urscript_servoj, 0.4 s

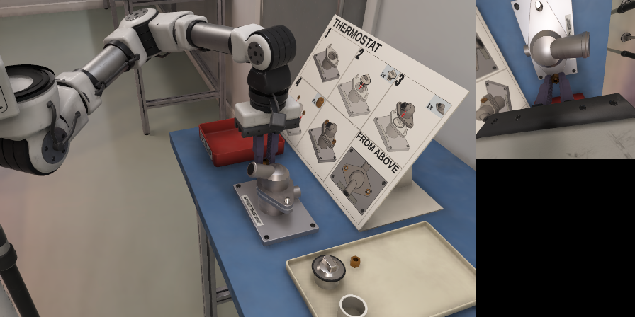R joints -40 99 75 118 74 98 20, 624 -143 86, -1 0 -100, -98 18 1, 15. Torso joints 559. Camera 231 -688 568, 42 69 -58, 86 -52 0
servoj([-0.6978, 1.7360, 1.3101, 2.0596, 1.2924, 1.7181, 0.3514])
rq_move(221)
set_torso([0.559])

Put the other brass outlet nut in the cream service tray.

servoj([-0.7038, 1.7570, 1.3226, 2.0595, 1.2802, 1.6956, 0.1664])
rq_move(233)
